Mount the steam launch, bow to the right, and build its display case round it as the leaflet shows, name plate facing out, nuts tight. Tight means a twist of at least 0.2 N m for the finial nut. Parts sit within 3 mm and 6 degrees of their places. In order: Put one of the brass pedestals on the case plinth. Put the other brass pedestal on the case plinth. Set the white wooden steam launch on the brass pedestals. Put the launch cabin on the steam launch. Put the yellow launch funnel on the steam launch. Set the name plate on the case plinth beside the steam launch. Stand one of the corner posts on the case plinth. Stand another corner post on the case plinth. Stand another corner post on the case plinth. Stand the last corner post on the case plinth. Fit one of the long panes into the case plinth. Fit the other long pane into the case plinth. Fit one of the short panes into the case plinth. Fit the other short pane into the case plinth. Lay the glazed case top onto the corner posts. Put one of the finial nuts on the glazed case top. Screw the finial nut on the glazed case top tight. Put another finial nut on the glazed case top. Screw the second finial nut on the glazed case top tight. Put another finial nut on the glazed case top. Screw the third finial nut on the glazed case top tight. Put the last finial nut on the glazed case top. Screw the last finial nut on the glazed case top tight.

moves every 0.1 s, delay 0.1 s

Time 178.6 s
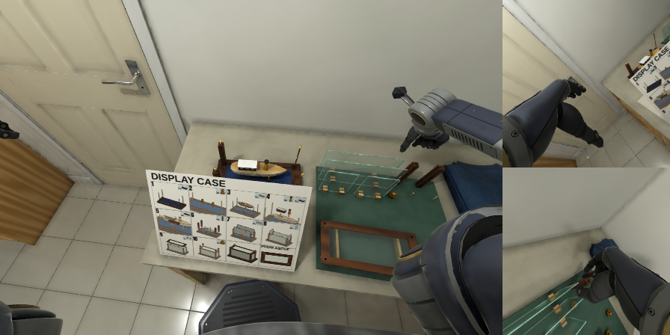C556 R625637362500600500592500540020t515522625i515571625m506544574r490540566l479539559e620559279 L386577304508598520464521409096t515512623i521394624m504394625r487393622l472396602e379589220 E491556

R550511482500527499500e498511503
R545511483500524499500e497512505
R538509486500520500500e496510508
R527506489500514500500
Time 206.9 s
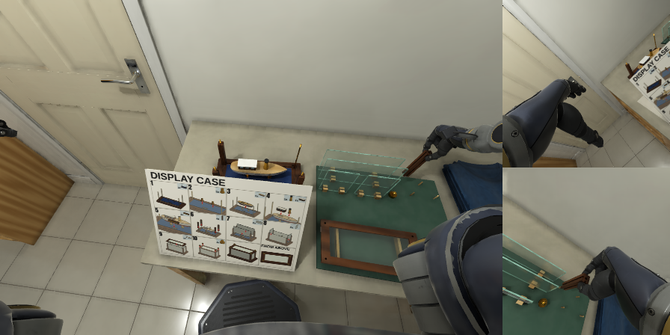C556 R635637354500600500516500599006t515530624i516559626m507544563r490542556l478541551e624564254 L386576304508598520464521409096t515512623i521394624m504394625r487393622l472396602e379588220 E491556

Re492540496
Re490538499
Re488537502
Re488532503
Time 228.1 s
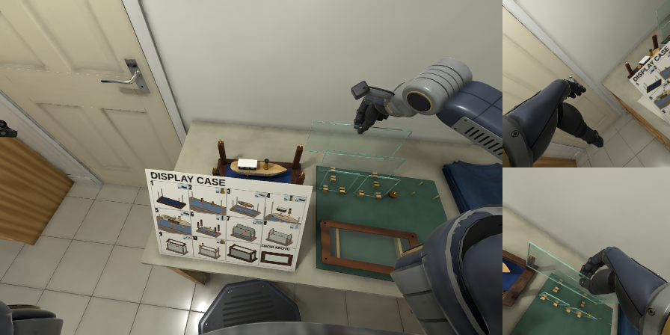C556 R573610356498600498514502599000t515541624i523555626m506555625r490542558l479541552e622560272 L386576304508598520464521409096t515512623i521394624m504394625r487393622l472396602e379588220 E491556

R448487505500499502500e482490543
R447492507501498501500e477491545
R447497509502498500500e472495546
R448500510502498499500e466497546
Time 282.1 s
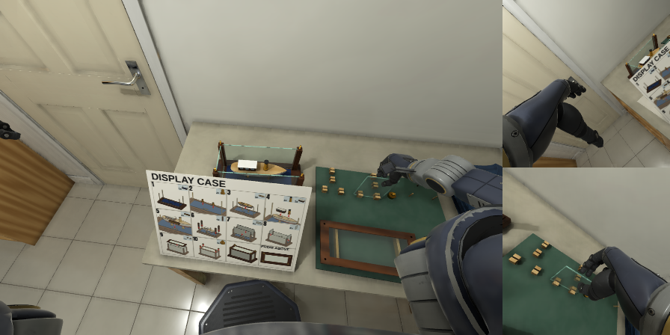C556 R605653341500600500516500599018t515530624i523563626m507563625r490540566l478539560e624562251 L386578304508598520464521409096t515512623i521394624m504394625r487393622l472396602e379589220 E491556

hold
hold
Rt500505500i500495500m500496500
Ri500494500m500495500
Rt500505500i500494500m500495500
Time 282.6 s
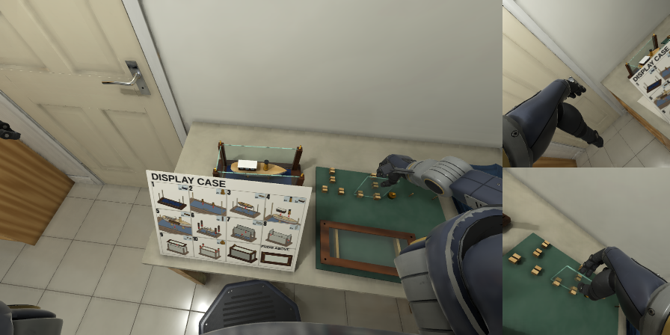C556 R605654341500600500516500599016t515531624i523562626m507563625r490540566l478539560e624563251 L386578304508598520464521409096t515512623i521394624m504394625r487393622l472396602e379589220 E491556

Rt500505500i500493500m500495500
Rt500505500i500494500m500495500
Rt500505500i500494499m500495500
Rt500502500i500497499m500495500
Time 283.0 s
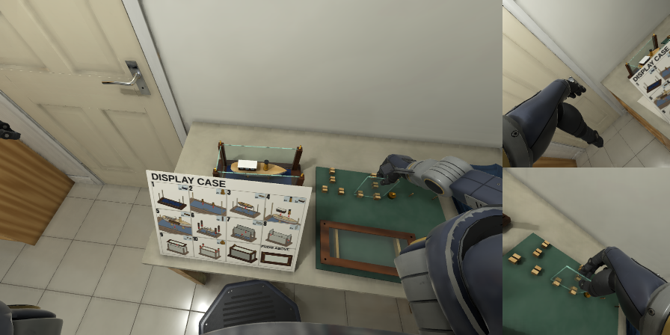C556 R605654341500600500516500599002t515537625i524554626m507556625r490540566l478539560e624563251 L386578304508598520464521409096t515512623i521394624m504394625r487393622l472396602e379589220 E491556

R500499499t501504498i499496498m499499499l500500499
R500497499t501507497r500500497l501500497e500496503
R500495499e500494503
R499492499t501507498i499495499m500498499r500500497l501500497e500493502
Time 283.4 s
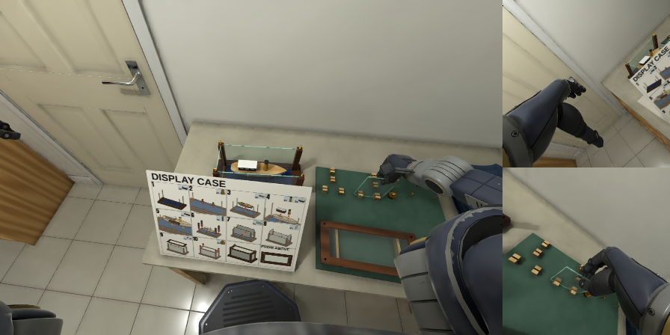C556 R605653341500600500516500599000t515538624i524552625m506554625r490540565l479539559e624562251 L386578304508598520464521409096t515512623i521394624m504394625r487393622l472396602e379589220 E491556

R499489498m500497499r500500497l500500498e500491501
R500488498
R501489499r500501498l500501498
R500492499
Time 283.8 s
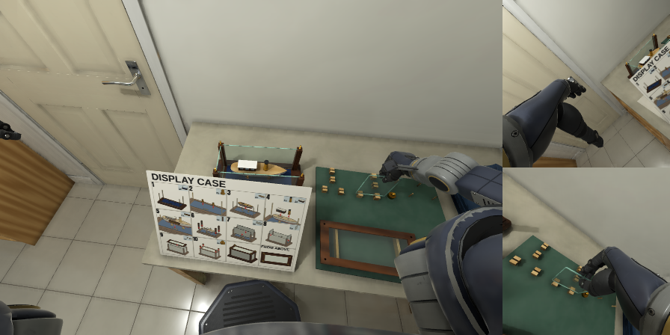C556 R604649341500600500516500599000t515538624i524552626m506553625r490540561l479539555e624559251 L386578304508598520464521409096t515512623i521394624m504394625r487393622l472396602e379589220 E491556

R500496499
Rr500501499
hold
hold
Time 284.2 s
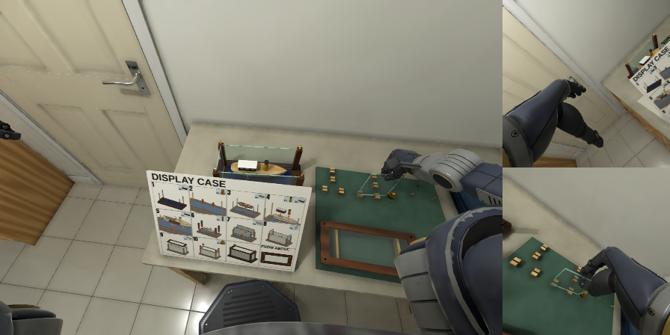C556 R605647341500600500516500599000t515538624i524551626m506554625r490541560l479540554e624557251 L386578304508598520464521409096t515512623i521394624m504394625r487393622l472396602e379589220 E491556

hold
hold
R499500499
hold
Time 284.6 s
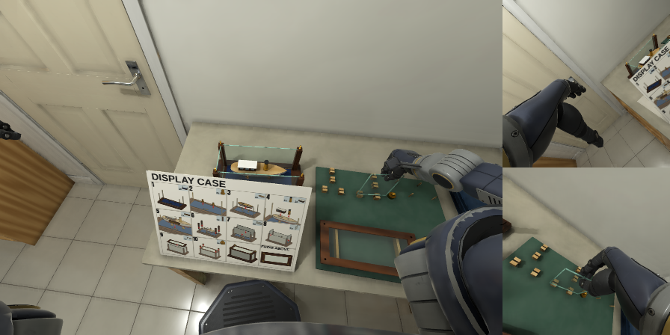C556 R605647341500600500516500599000t515538624i524551626m506554625r490541559l479540554e624557251 L386578304508598520464521409096t515512623i521394624m504394625r487393622l472396602e379589220 E491556

hold
hold
hold
Re500510493
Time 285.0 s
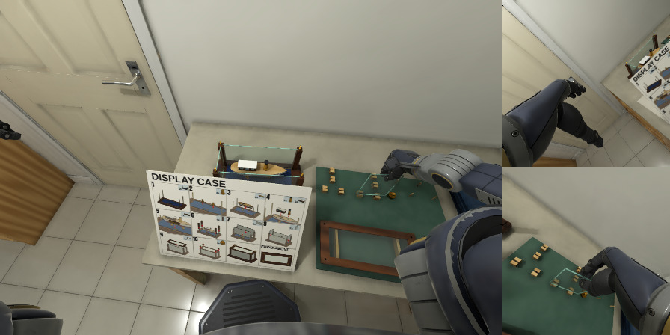C556 R604647341500600500516500599000t515538624i524551626m506554625r490541559l479540554e624557251 L386578304508598520464521409096t515512623i521394624m504394625r487393622l472396602e379589220 E491556

Re499519489
R499497499
R499492500e500500497
R496486502500497499500
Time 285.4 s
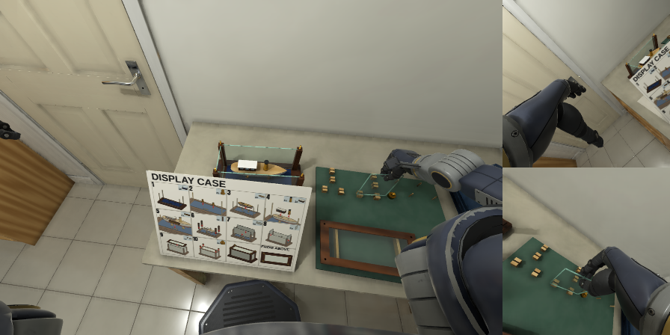C556 R604647341500600500516500599000t515538624i524551626m506554625r490541559l479540554e624561248 L386578304508598520464521409096t515512623i521394624m504394625r487393622l472396602e379589220 E491556

R491479505500492499500
R482474509499486498500
R473473513498481497500
R465474516497477496500
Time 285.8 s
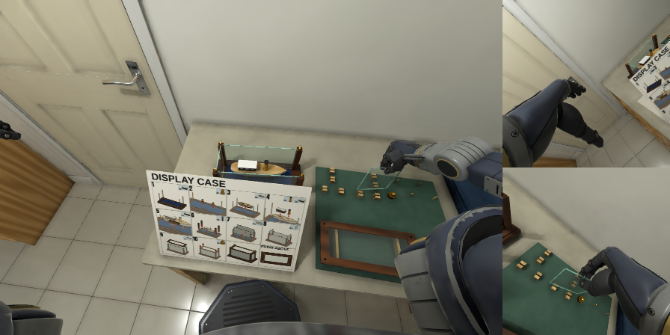C556 R601640343501600500508500600000t515538624i524551626m506554625r490541559l479540554e624552252 L386578304508598520464521409096t515512623i521394624m504394625r487393622l472396602e379589220 E491556

R460474515497475494500e494478530
R458476512498474494500
R459478509499474496500
R461479507500475499500
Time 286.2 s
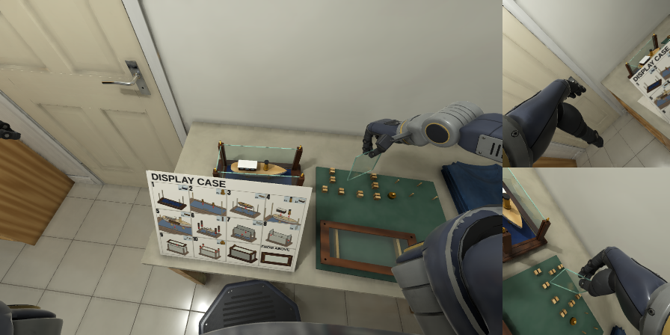C556 R583627350511599498467505594000t515538624i524551626m506554625r490541559l479540554e622542265 L386578304508598520464521409096t515512623i521394624m504394625r487393622l472396602e379589220 E491556

R463481504501475502500
R464483502500475504500
R465484501500474505500e500521514
R464485500499474507500e499522516
